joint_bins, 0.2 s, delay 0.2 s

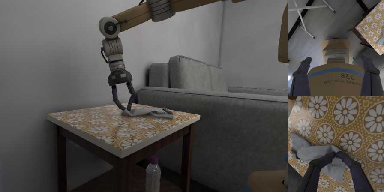R joints 103 46 -127 56 -75 24 102, 397 -510 535, -24 1 -97, 97 -3 -24, 0, tips 0 -7 148, 0 7 149. L joints 169 -11 -103 83 -66 70 -79, 284 -10 919, 0 0 -100, 0 -100 0, 126, tips 0 75 146, 0 -74 147. Torso joints 210. Camera 386 98 650, -9 -99 -11, -100 9 3

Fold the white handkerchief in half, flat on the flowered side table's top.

136 129 118 132 130 133 130 0 128 127 128 128 130 129 128 128 128 128 128 128 128 255 128 128 128 128 128 128 128
